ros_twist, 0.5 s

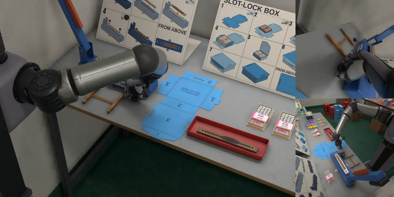R 471 -185 14, 0 0 -100, 0 100 0, 23, tips 13 21 104, 20 57 105, 6 57 105, -8 33 55. Camera -685 -938 1239, 64 38 -67, 49 -87 -3

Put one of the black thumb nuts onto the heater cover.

twist: {linear: {x: 0.000, y: 0.000, z: 0.000}, angular: {x: 0.00, y: 0.00, z: 0.00}}
gripper: {position: 0.004}
thumb: {thumb_x: 0.002, thumb_y: 0.021, thumb_z: -0.007}
index: {index_x: -0.001, index_y: -0.007, index_z: -0.004}
middle: {middle_x: -0.002, middle_y: -0.008, middle_z: -0.004}
ring: {ring_x: 0.000, ring_y: 0.000, ring_z: -0.004}
